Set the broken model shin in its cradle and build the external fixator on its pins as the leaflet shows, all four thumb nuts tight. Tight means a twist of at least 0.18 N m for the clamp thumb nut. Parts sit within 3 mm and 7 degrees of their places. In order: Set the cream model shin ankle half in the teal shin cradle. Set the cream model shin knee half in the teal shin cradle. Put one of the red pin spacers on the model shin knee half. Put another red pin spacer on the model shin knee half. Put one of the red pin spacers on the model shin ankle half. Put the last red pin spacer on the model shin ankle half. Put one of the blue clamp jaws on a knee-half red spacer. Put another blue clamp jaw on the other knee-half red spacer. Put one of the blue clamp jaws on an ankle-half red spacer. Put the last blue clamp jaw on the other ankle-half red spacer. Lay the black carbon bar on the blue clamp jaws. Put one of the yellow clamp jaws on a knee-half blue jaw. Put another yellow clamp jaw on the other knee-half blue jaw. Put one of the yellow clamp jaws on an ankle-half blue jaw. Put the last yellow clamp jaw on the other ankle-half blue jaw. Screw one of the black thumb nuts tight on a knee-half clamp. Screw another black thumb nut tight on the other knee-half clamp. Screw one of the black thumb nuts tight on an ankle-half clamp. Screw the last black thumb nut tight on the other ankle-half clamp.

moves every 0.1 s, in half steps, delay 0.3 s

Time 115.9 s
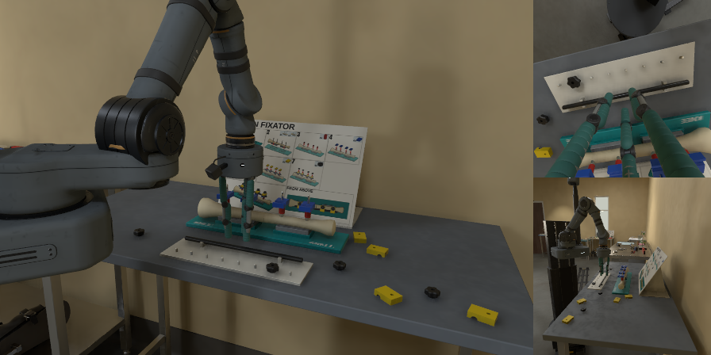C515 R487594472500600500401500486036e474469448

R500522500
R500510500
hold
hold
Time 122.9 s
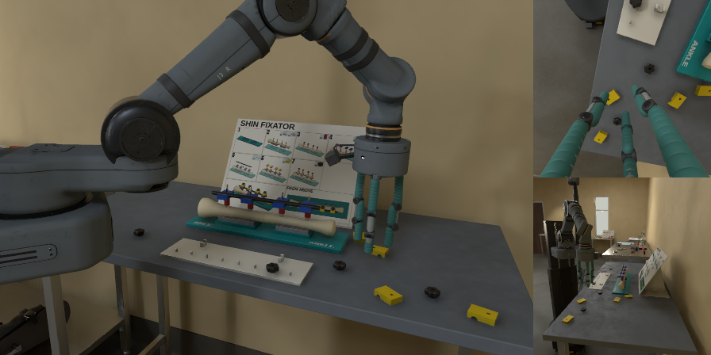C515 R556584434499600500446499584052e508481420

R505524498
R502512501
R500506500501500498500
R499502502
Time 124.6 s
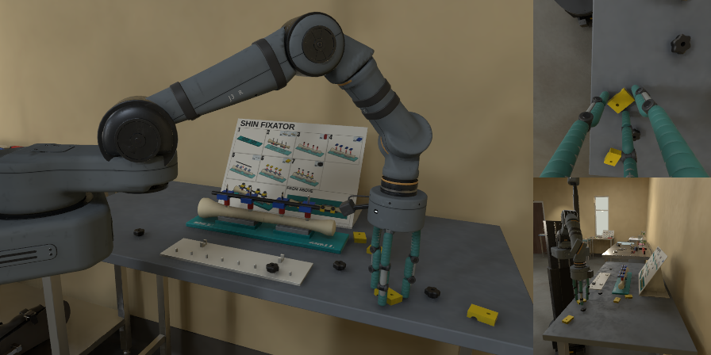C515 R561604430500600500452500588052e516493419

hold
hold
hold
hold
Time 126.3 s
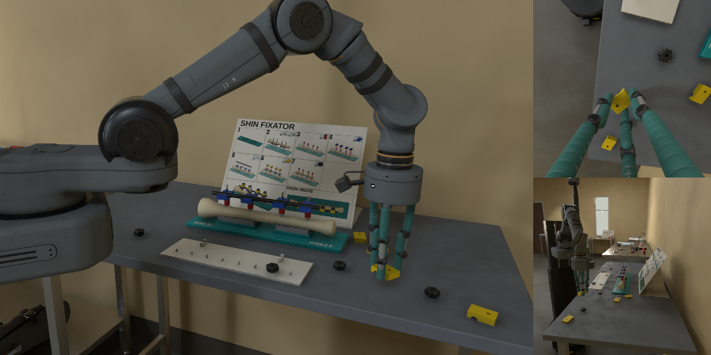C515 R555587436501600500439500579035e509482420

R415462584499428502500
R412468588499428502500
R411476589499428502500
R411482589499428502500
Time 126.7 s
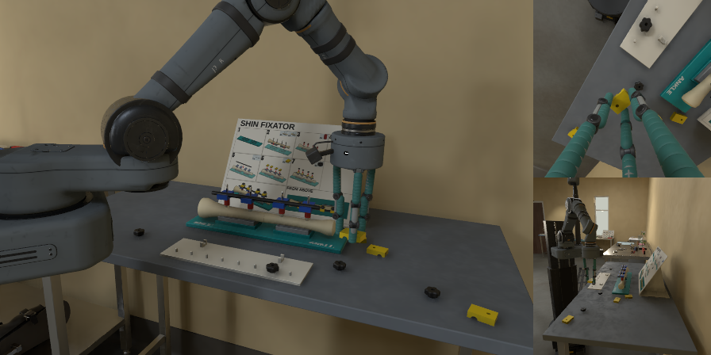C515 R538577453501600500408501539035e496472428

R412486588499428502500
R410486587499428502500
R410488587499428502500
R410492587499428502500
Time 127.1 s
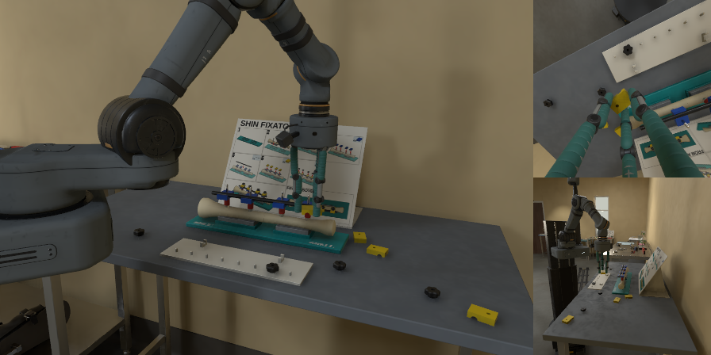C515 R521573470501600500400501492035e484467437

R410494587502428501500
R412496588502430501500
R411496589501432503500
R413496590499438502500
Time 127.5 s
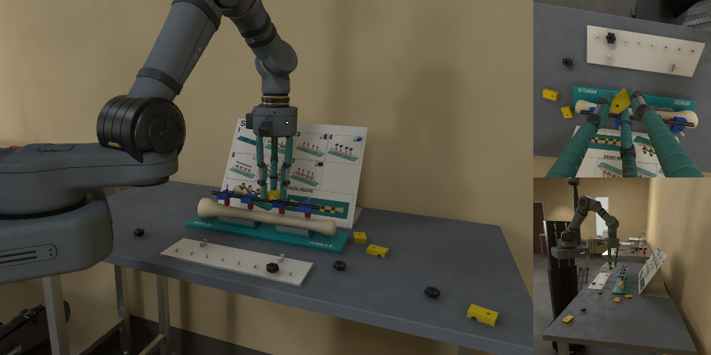C515 R501571489501600500419500441035e474466447

R420498582500450500500
R429500570502464501500
R448502552502480501500
R466504535502492501500
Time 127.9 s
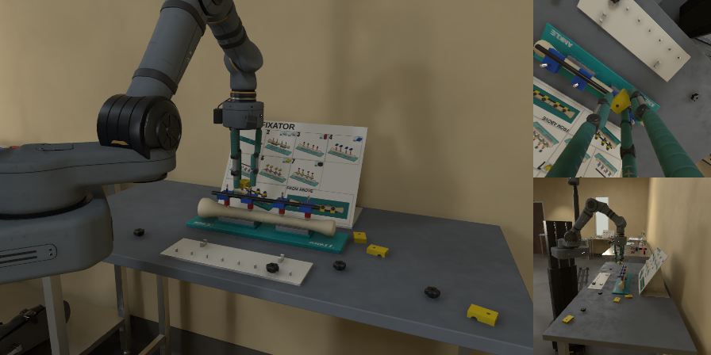C515 R482571508500600499454499411035e464468460

R485508518
R495510507
hold
R501502498
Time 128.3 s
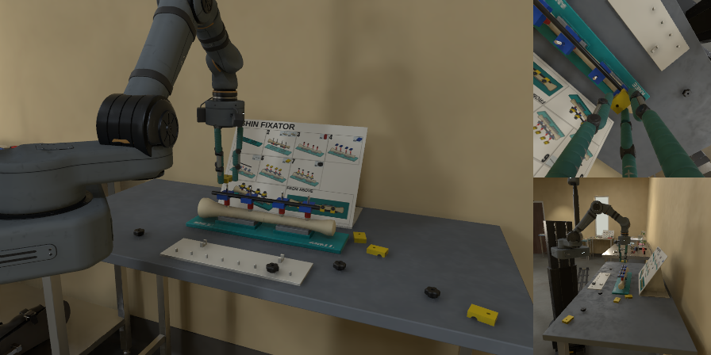C515 R474572517500600500463500407035e460471466

hold
hold
hold
R502504501
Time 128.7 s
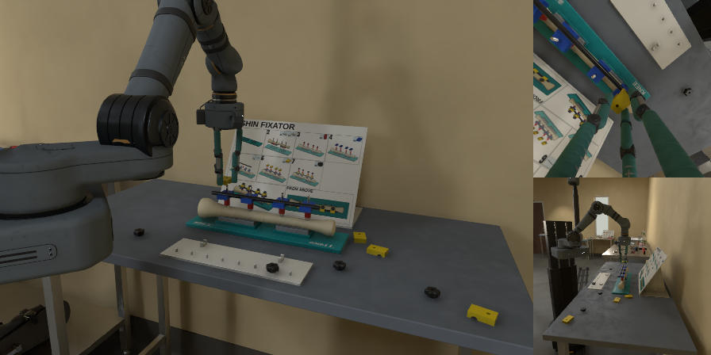C515 R474573517500600500463500407035e460471466

R502506501
R502506501
R500504500
R498504499
R498506499
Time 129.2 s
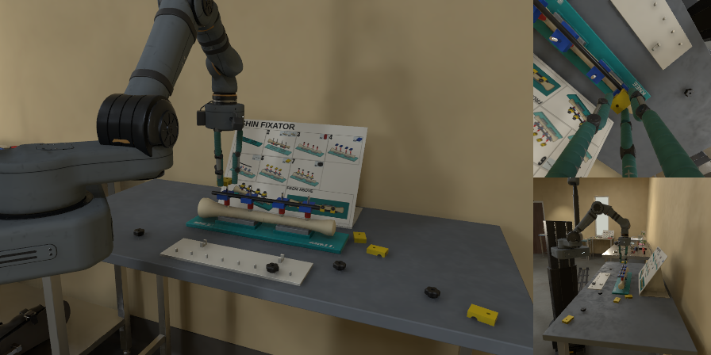C515 R474574517500600500463500407035e461471467

R500506500
R500506500
R500508500
R500510500
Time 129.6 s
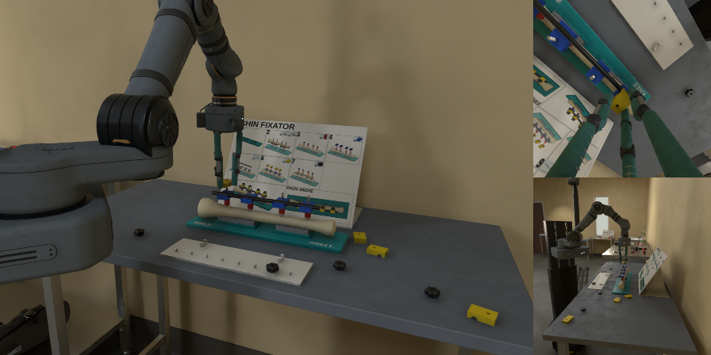C515 R474575517500600500463500407035e461472467

R500512500
R500512500
R500510500
R500510500
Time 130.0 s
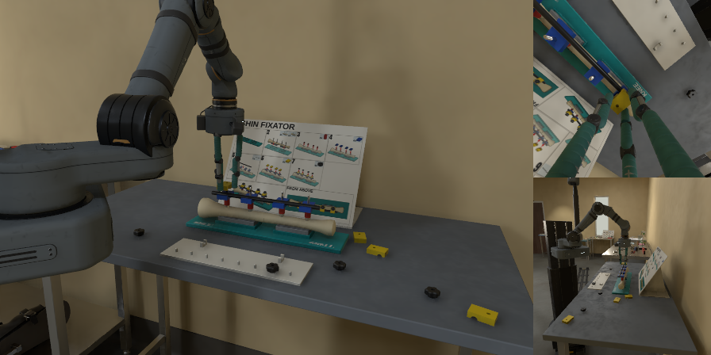C515 R474577517500600500463500407035e461472468

R500510500
R500510500
hold
hold
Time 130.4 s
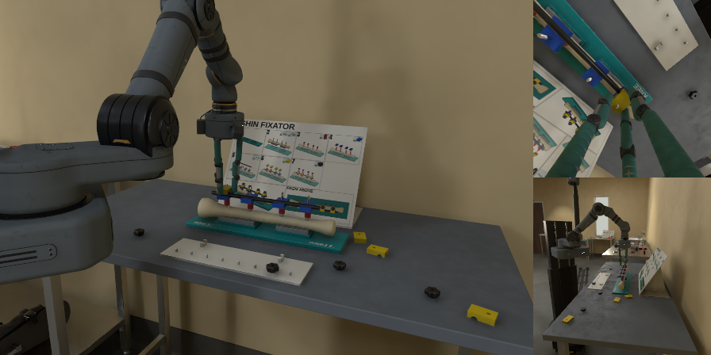C515 R474579517500600500463500407035e461473469

hold
R500502500500500500517
hold
hold
hold
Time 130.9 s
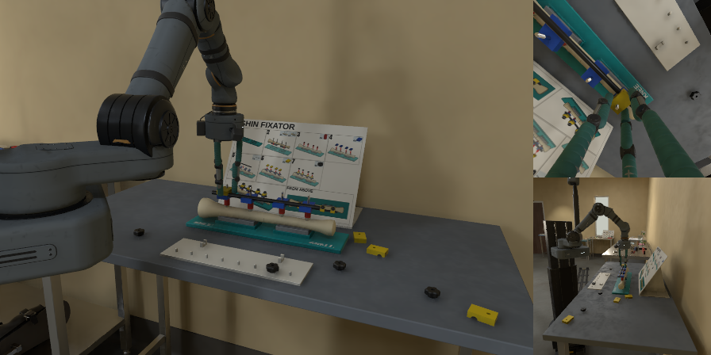C515 R474580517500600500463500407035e461473469

hold
hold
R500498500
R500482500
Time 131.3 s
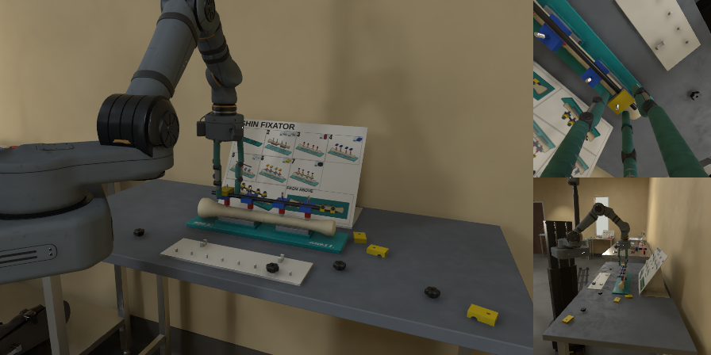C515 R474580517500600500463500407052e461474469

R501464498
R511458498
R529462495
R558472491499502497500
R586482484498506495516
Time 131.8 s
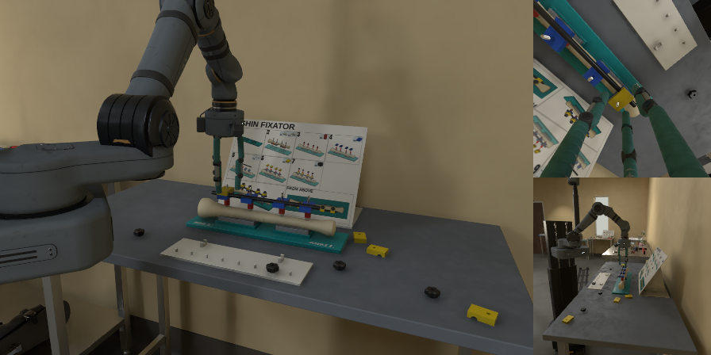C515 R475574516500600501463501407052e461471466

R600490480498508493500
R607494479499510491500
R609496479500510489500
R607498480500510489500
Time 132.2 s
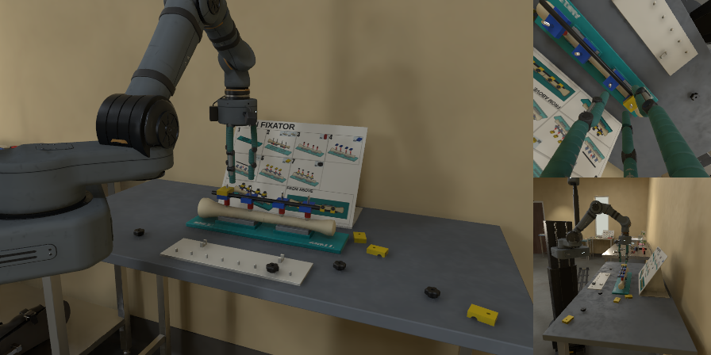C515 R489569514503600500460501408054e468472464

R608500483500510489500
R610504482500510489500
R609508481500508489500
R609512481501510490500
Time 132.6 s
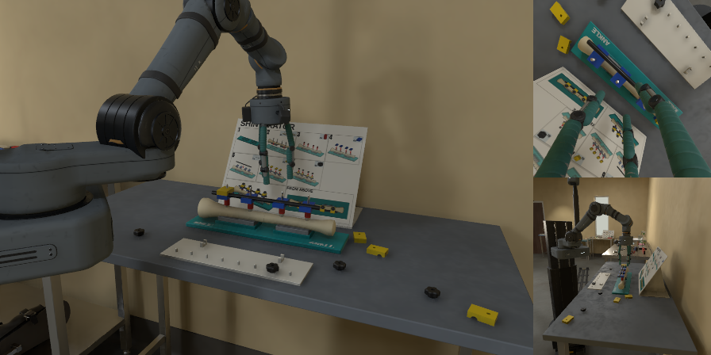C515 R512568509509600499453503412068e478476463

R606516482502510488500
R603522484502508488500
R603530484500508487500
R599540484502510488500
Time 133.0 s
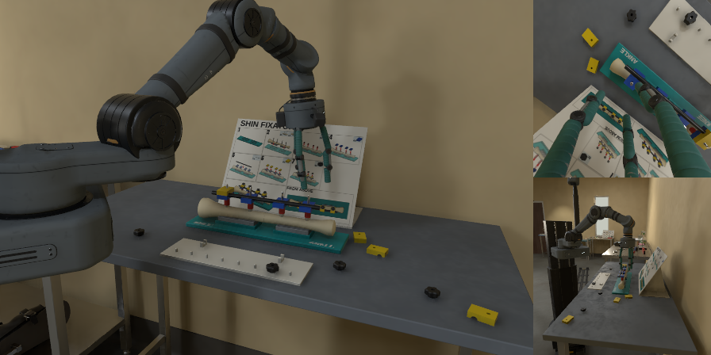C515 R536570505515599497447506415068e489485463

R588556486502508488500
R574566490501506490500
R546562495501504492500
R523552500
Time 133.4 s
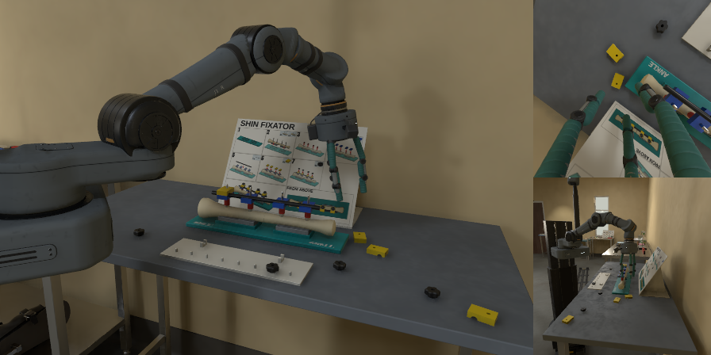C515 R558578500522597496442510419068e499499464

R509534503
R504520501
R501510503
hold
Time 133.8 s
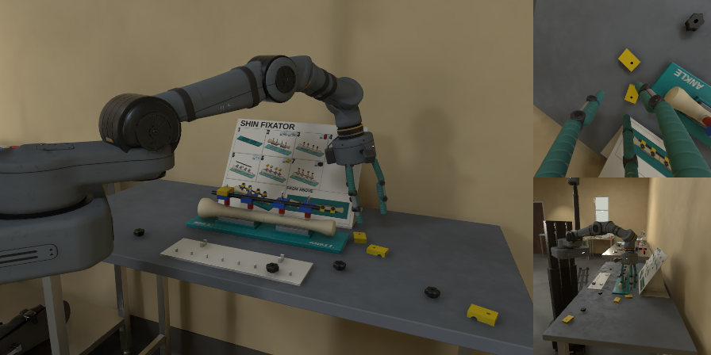C515 R566591499526596496440513421068e503508465

hold
hold
R500518500
R500534500502498501500
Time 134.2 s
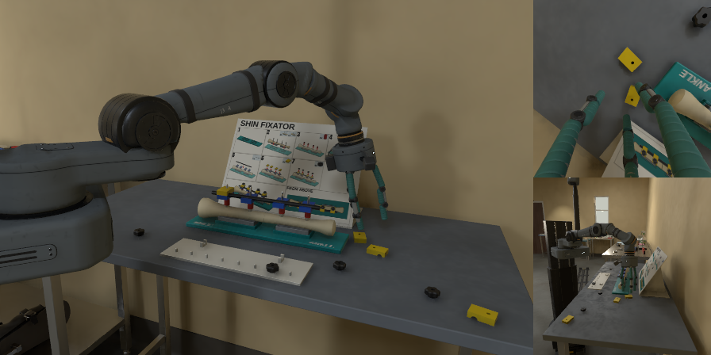C515 R567592499527596496441513421068e503509465

R500542500
R500538500
R500530500
R502516501500500500487
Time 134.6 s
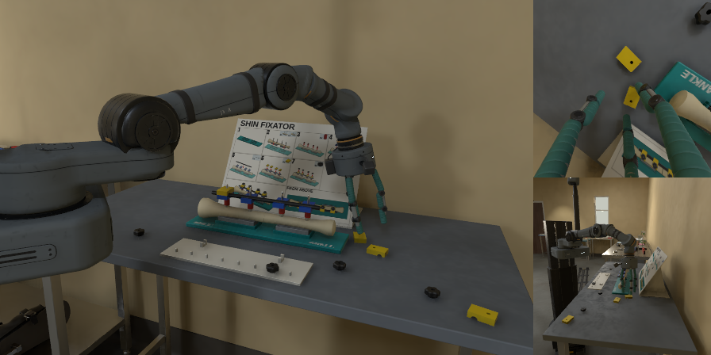C515 R567597499526596497441513420068e504511465

R500508500
hold
R498502499500500500483
R500502500
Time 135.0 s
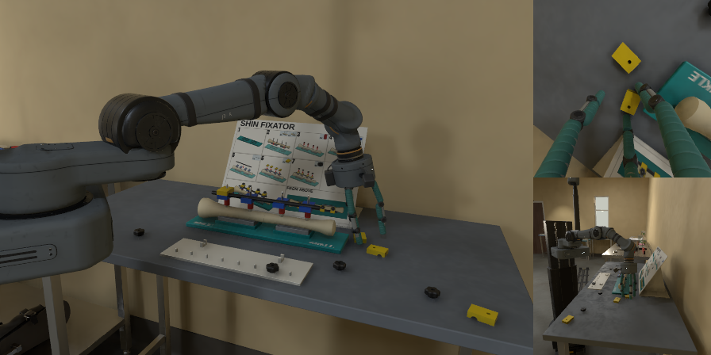C515 R567603499526596497441513420064e504515465

hold
hold
hold
R500502500500500500490
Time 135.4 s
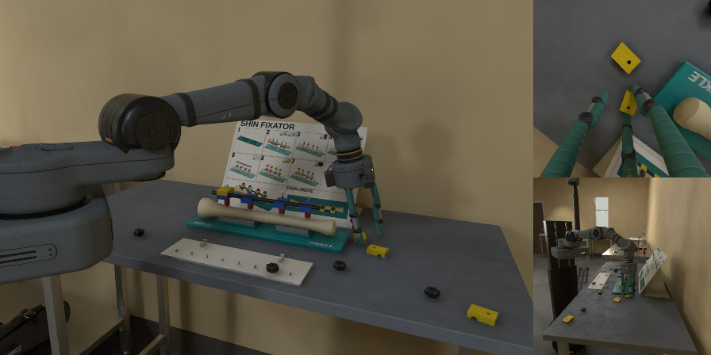C515 R567603499526596497441513420052e504514465

hold
hold
R500480500
R500454500
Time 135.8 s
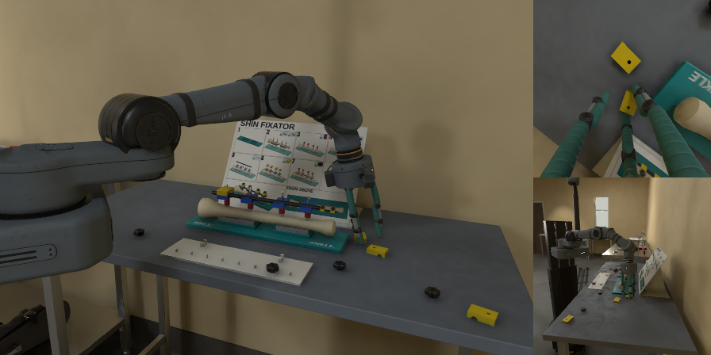C515 R567603499526596497441513420051e504514465

R491424501500502500500
R480406502500504500500
R458404504500506500500
R436414507497510501500
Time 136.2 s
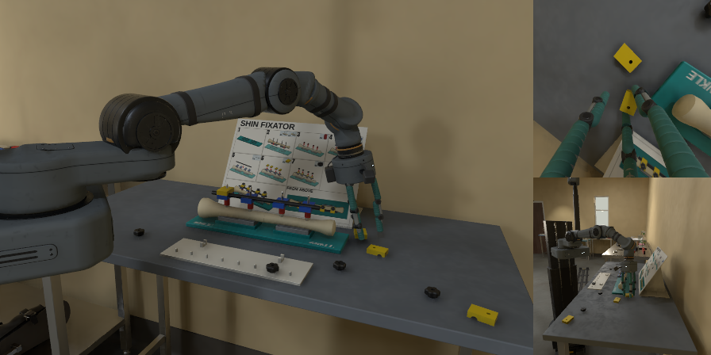C515 R567596499526596497441514420051e503508465

R418428511497512501500e448426497
R404446513497512501500
R396460512499512502500
R392472513499512502500
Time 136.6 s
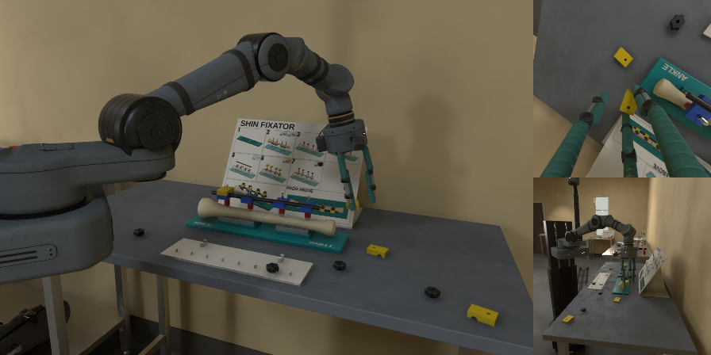C515 R556577501527596496437514424051e494490463

R388482516497512501500
R386488517497510503500
R388494516499510504500
R388496516499512502500
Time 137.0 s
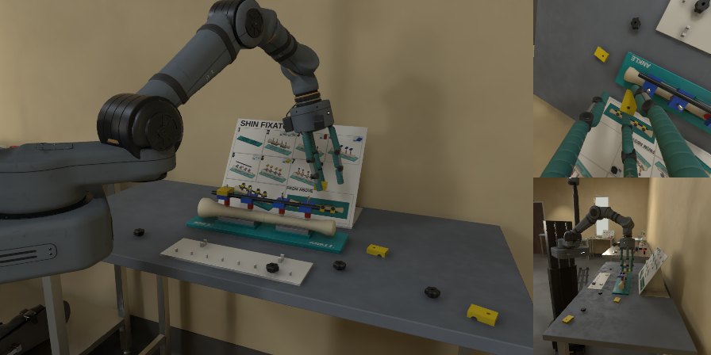C515 R534569504527596494431515430051e480478463

R391500514499510502500
R399504515497508501500
R419508512
R446512509499502502500
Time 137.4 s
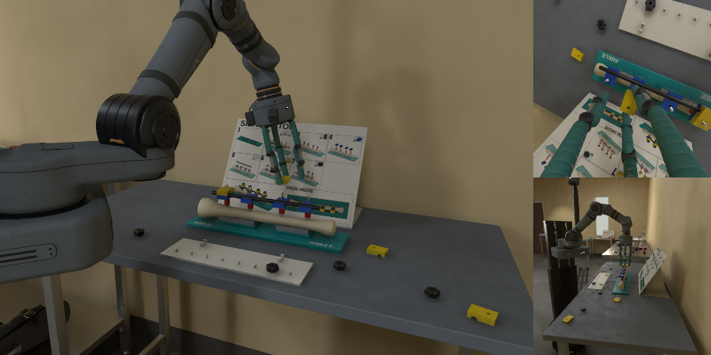C515 R510567507526596492425514435051e467472464

R473516503
R494516500
R500510500
hold
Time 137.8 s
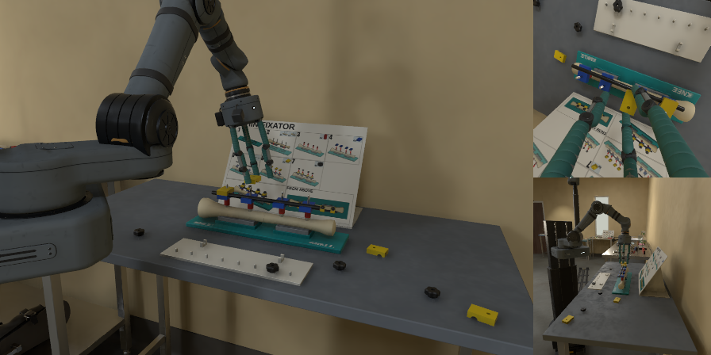C515 R494569510525596490423514438051e461471467

hold
hold
hold
R499504502
